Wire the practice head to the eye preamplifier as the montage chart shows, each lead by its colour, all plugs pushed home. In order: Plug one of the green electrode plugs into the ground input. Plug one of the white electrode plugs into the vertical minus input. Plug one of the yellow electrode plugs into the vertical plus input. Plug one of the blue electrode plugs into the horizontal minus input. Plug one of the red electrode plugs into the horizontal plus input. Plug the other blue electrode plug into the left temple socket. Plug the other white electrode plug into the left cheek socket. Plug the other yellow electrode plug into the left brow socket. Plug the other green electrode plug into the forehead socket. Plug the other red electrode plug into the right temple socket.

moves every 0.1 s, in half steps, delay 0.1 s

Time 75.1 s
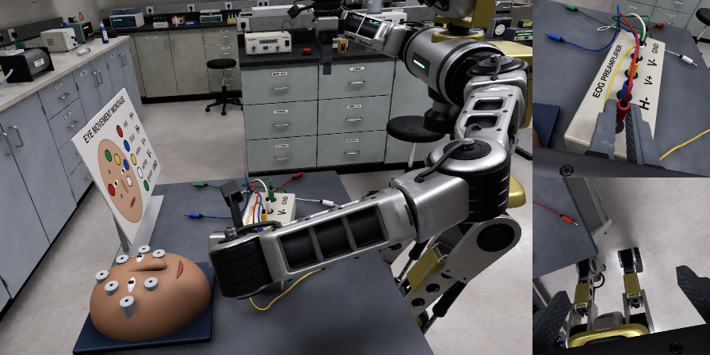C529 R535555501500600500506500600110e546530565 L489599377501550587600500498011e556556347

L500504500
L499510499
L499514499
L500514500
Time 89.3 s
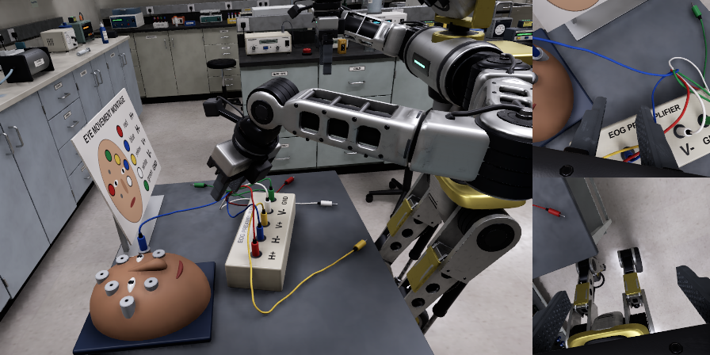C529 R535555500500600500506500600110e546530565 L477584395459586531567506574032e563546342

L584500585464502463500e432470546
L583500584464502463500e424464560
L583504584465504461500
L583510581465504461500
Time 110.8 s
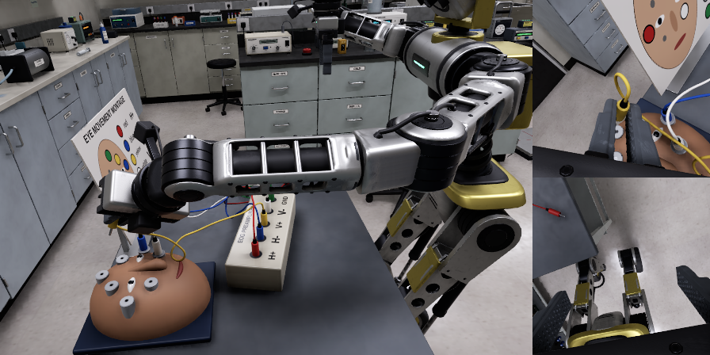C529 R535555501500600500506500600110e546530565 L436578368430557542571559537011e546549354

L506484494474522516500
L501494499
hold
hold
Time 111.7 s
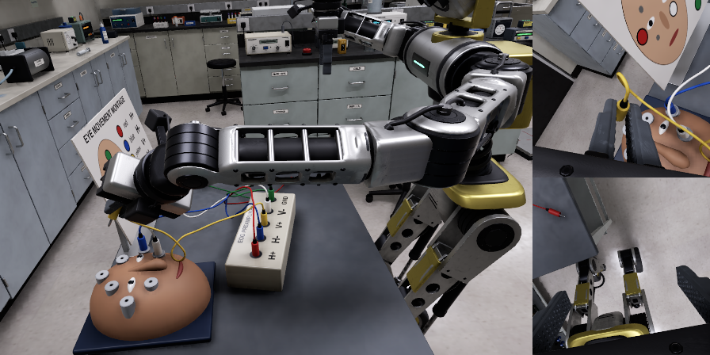C529 R535555501500600500506500600110e546530565 L438574367430557542571556543011e548547352

L511488503571444457500
L510490504570442459500
L504492504570442459500
L501498501571442457500
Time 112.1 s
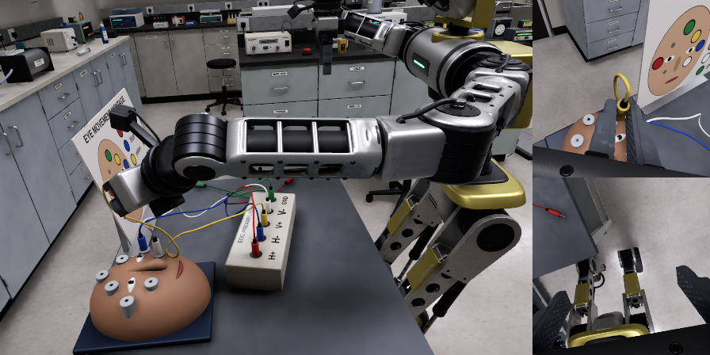C529 R535555501500600500506500600110e546530565 L440571368430557542547493588011e551544350

L500500500571442457500
L500502500571442457500
L500500500571442457500e499486501
L499500499570442459500
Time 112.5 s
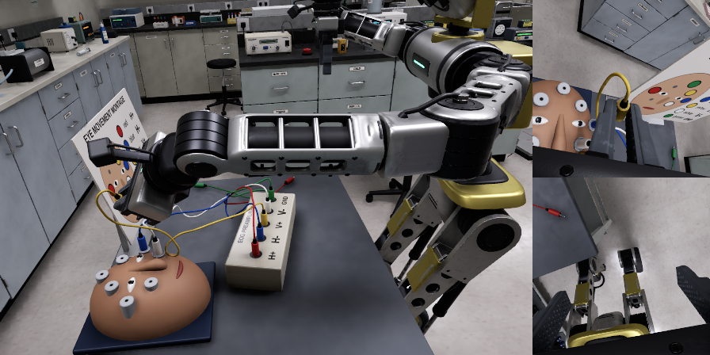C529 R535555501500600500506500600110e546530565 L440572368430557542498439579011e551543350

L499498499570444459500
L500500500565448460500
L500500500540466475500
L501500501514488491500
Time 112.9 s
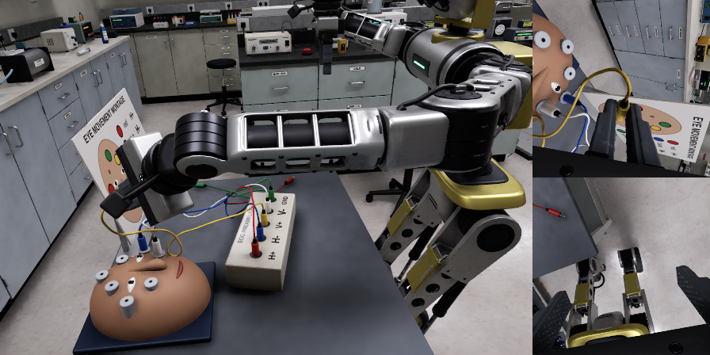C529 R535555501500600500506500600110e546530565 L440571368430557543456418538011e551541351

L500500500503498497500
hold
L500500500
L500502500496504504500
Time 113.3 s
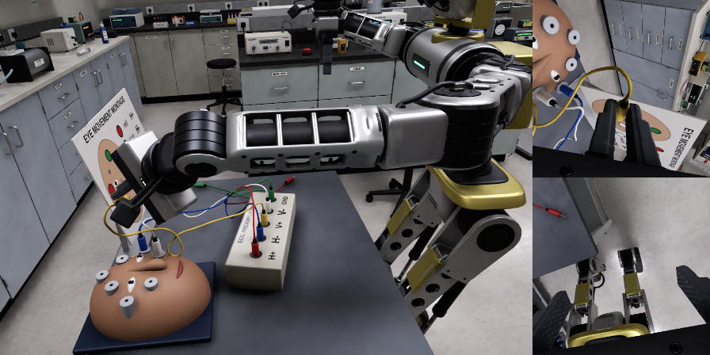C529 R535555501500600500506500600110e546530565 L440571368430558542451418529011e550541351

L493512502474522516500
L486526503450540530500
L482532505439550538500
L483532503437552540500
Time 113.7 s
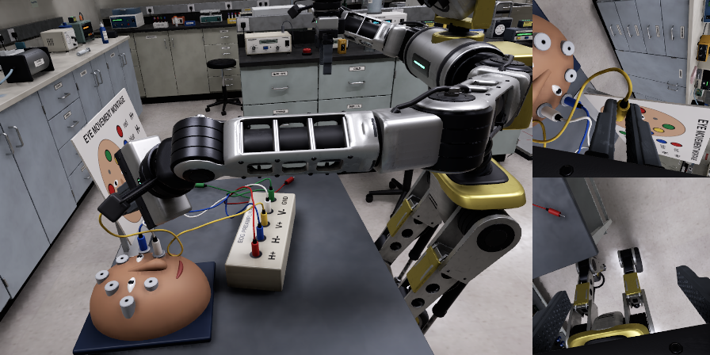C529 R535555501500600500506500600110e546530565 L438575368430558542472423557011e548544352

L484530502436552539500
L486530503435552540500
L489532503435552540500
L489534503439550538500
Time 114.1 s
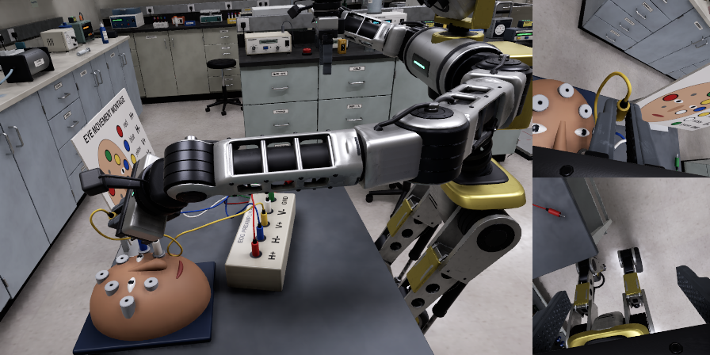C529 R535555501500600500506500600110e546530565 L435582369430557542520458589011e545549355

L489534503447542533500
L492534506457534525500
L494532503475520515500
L496528502
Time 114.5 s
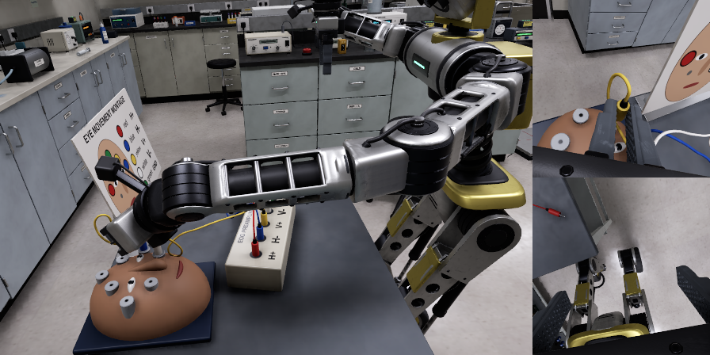C529 R535555501500600500506500600110e546530565 L433589370430557542550498586011e543554358

L496516502
hold
hold
hold
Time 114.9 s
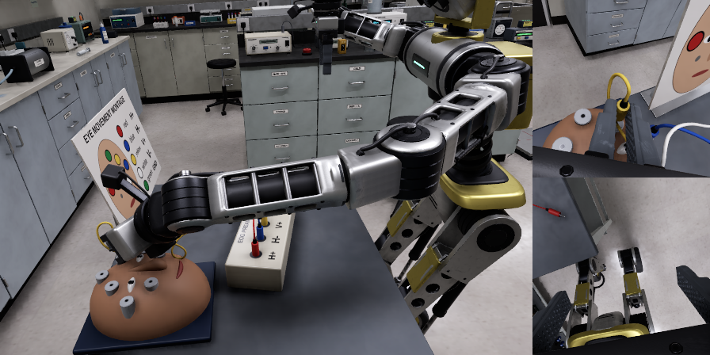C529 R535555501500600500506500600110e546530565 L432592370430557542551500586011e542555359

L500488500499486499500
L501476499497472497500
L501476499497466497500e525454474
L500484500500464497500
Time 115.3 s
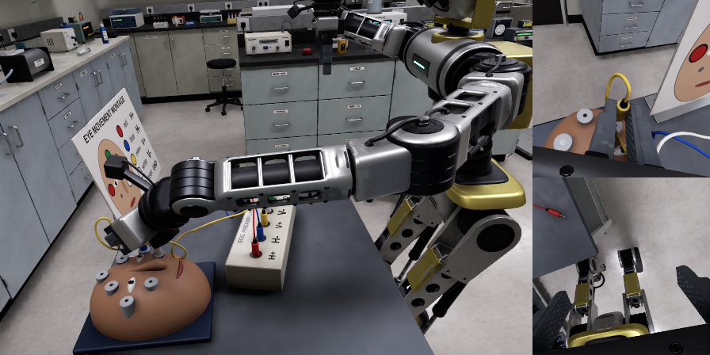C529 R535555500500600500506500600110e546530565 L432588370424559529537501593011e546549354

L500492500501462499500
L501498501500462500500
L500504500501464501500
L499512501501466501500e490484510
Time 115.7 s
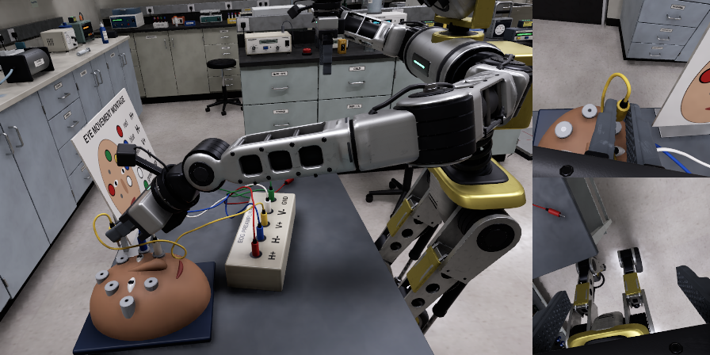C529 R535555501500600500506500600110e546530565 L432588370419559508510500599011e546540354

L500520500500470503500
L500522497500478503500
L499516499500486503500
hold
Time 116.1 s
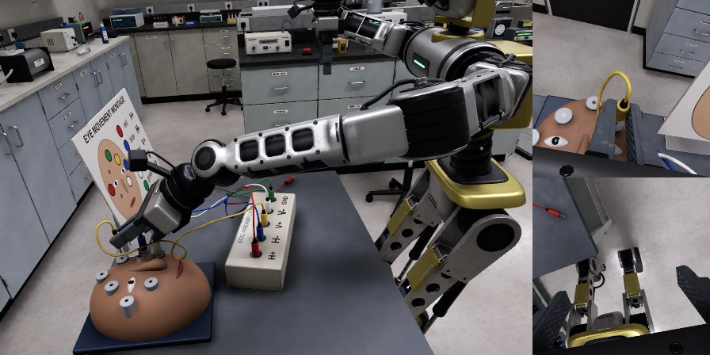C529 R535555501500600500506500600110e546530565 L432591370418557495495501600011e545540355

hold
hold
L501506499
L504510498
L503512500
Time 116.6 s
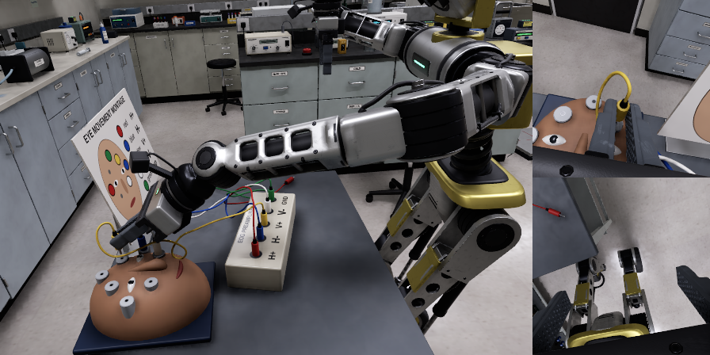C529 R535555501500600500506500600110e546530565 L432592370418557494493501600011e545541356

L500514500
L500514500
L501514499
L503514500
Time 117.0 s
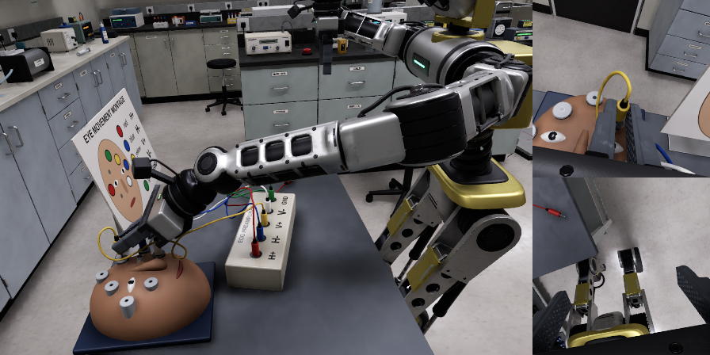C529 R535555501500600500506500600110e546530565 L432594370418556494493500600011e545542356

hold
hold
hold
L503522503
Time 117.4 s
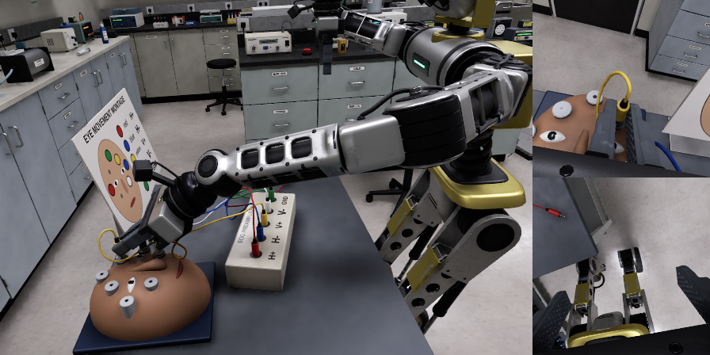C529 R535555501500600500506500600110e546530565 L432595370417556494493501600011e544543356

L503534503
L503538503
L503542500
L504536501
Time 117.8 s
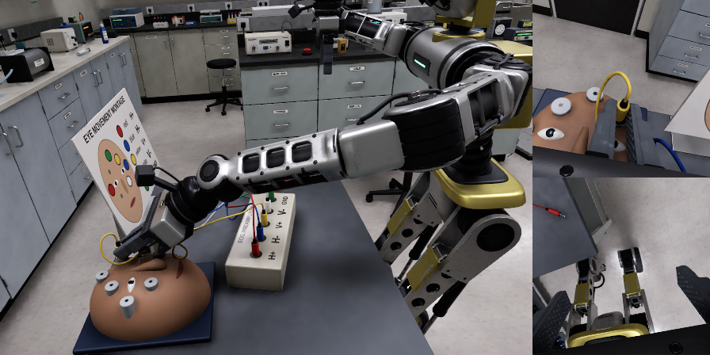C529 R536555501500600500506500600110e546530565 L432597370416555494493501600011e544545356

hold
hold
hold
L503516500
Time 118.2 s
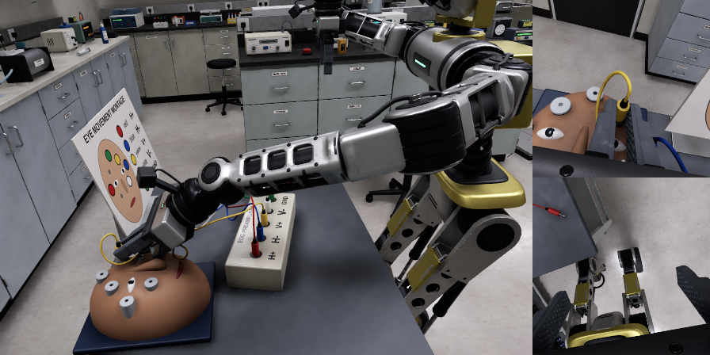C529 R536555501500600500506500600110e546530565 L432597370416554494493500600011e544545356

L503498500e501480501
L503494500
L503492500
hold
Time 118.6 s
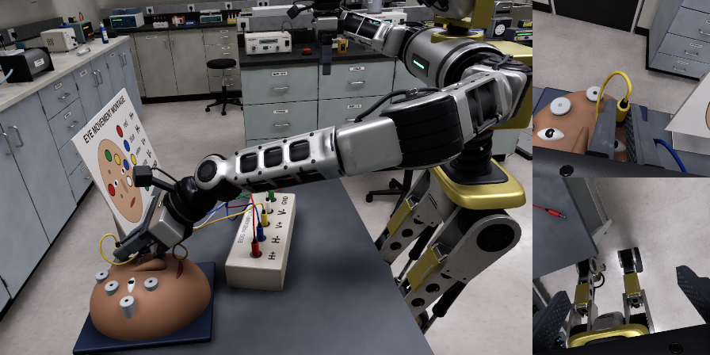C529 R535555501500600500506500600110e546530565 L432597370418557494493501600011e544543356

hold
L504492501500500500514
L504492501500500500506
hold
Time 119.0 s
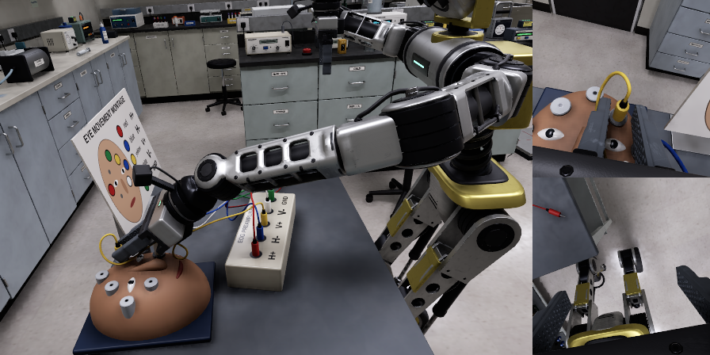C529 R535555500500600500506500600110e546530565 L433596370418557494493501600025e544543356

L500500500
L501500499
L508486500
L520470502
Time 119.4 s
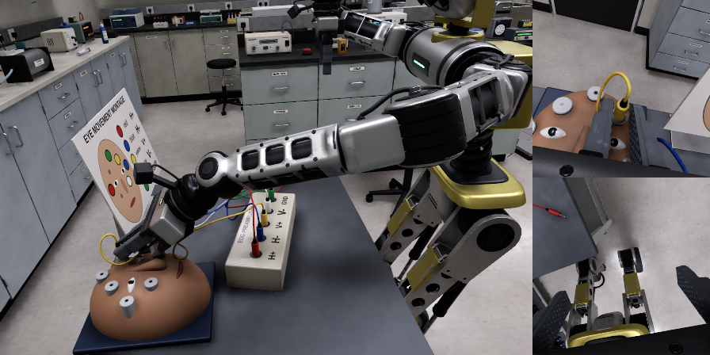C529 R535555500500600500506500600110e546530565 L434595370418557494493500600017e545542355

L531452502
L541442503
L551430507496506499500
L557426515486512498515e550468470
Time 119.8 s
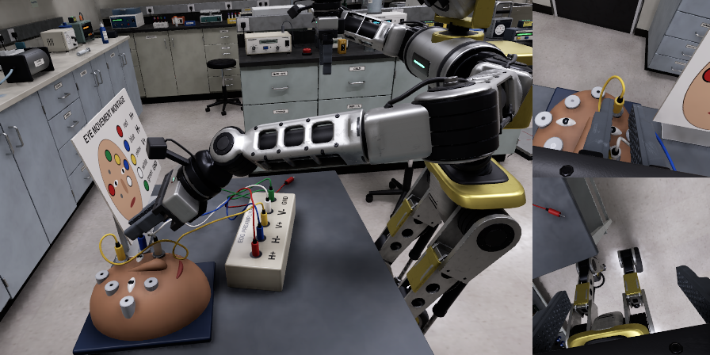C529 R535555501500600500506500600110e546530565 L442583371418557495495502600017e554538349

L548450537467526494500
L533482559452540490500
L519506570446546490500
L513516573445546492500
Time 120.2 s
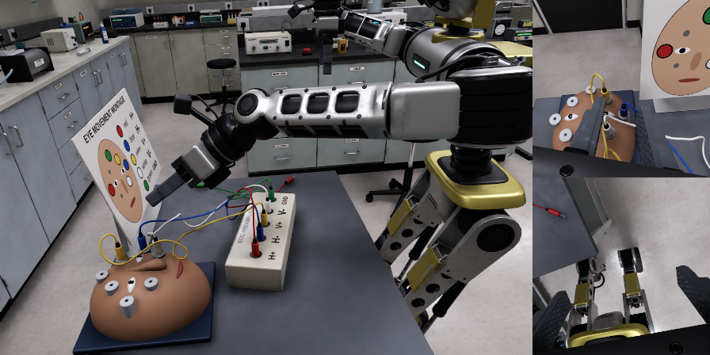C529 R535555501500600500506500600110e546530565 L450576380420559497516527595032e557534347

L512522575446548493500
L510524573446548493500
L509524572448548494500
L508522573448548494500
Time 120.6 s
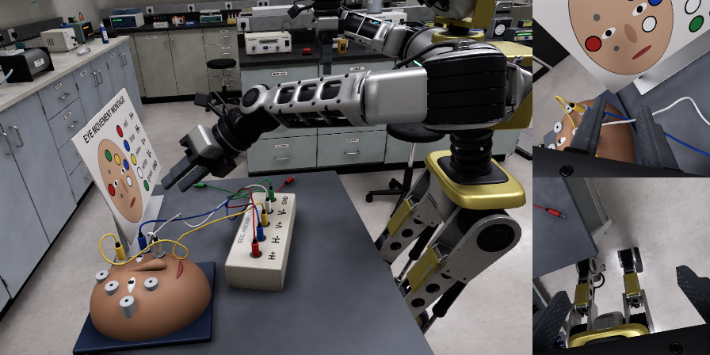C529 R535555501500600500506500600110e546530565 L452582398422563500551562560032e550529354

L509522572449550493500e467488535
L508522571450550494500e468500531
L508522571450552497500e467500535
L508524573450552497500
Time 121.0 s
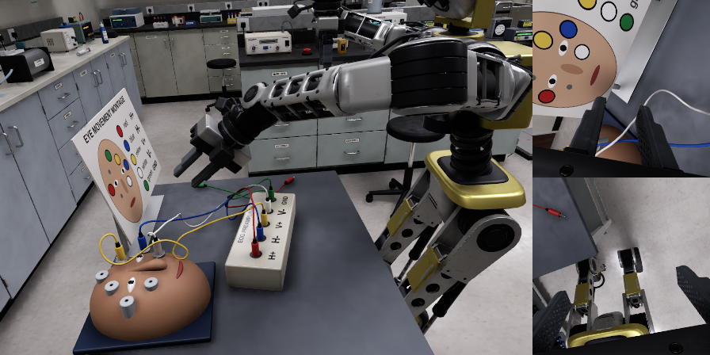C529 R535555500500600500506500600110e546530565 L454586413426567504567574510032e543528361

L508522573450552497500e467494543
L506522572450552497500e466498548
L508522571452554498500
L508522571453554500500
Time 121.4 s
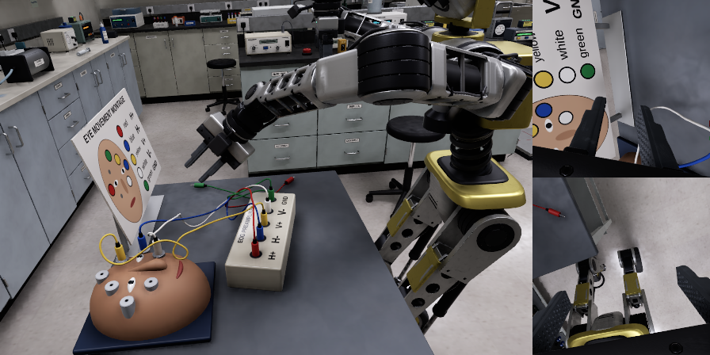C529 R535555500500600500506500600110e546530565 L455591427429570507564568464032e537527369

L508522571452554501500e473502549
L508522573452556501500e473506552
L506524572455556501500
L506524572455556501500
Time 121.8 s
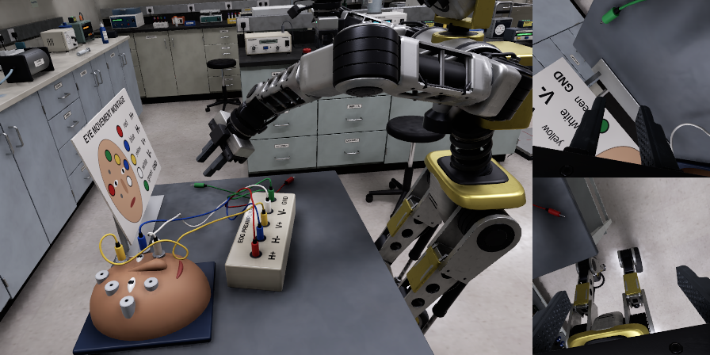C529 R535555500500600500506500600110e546530565 L457596444432573511534544417032e530526383

L505528571455556501500e477514556
L502532568456556503500
L497540558460554504500
L494542547463550504500e486528541
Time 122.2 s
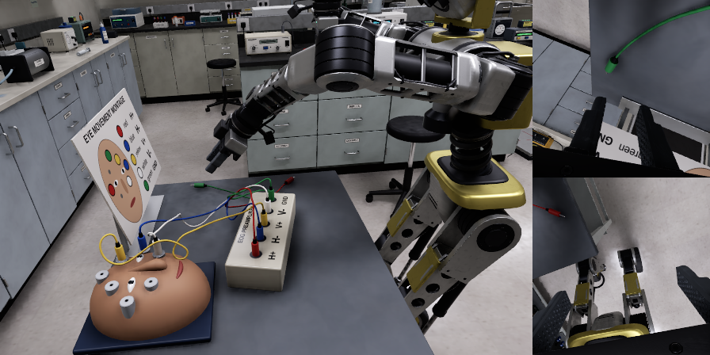C529 R535555500500600500506500600110e546530565 L458603459436576514496514401032e525529396

L491540530472538504500e488536524
L489534512483522503500
L493520504493510502500
hold
